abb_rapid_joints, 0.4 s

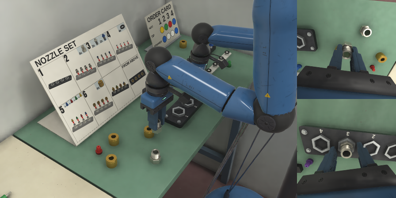R joints -30 -11 105 0 -95 13, 329 -73 46, 0 0 -100, -29 96 0, 52. L joints 1 -19 121 0 -102 -8, 315 220 96, 0 0 -100, 12 99 0, 23. Torso joints 831. Base. Camera -109 891 812, 44 -65 -62, -82 -57 1
T_ROB_R: MoveAbsJ [-29.7,-10.9,105.4,0.1,-94.5,13.0], vmax, fine, tool0;
T_ROB_R: g_MoveTo 51.7;
T_ROB_L: MoveAbsJ [0.7,-18.8,120.9,-0.3,-102.3,-7.5], vmax, fine, tool0;
T_ROB_L: g_MoveTo 23.5;
Set_torso [830.8];
Set_base [0.0,0.0,0.0];

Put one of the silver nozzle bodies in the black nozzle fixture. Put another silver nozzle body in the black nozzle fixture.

T_ROB_R: MoveAbsJ [-29.7,-10.9,108.7,0.1,-97.8,13.0], vmax, fine, tool0;
T_ROB_R: g_MoveTo 52.2;
T_ROB_L: MoveAbsJ [-3.0,-18.9,120.5,-0.1,-101.4,-5.8], vmax, fine, tool0;
T_ROB_L: g_MoveTo 18.4;
Set_base [-0.1,0.0,0.0];
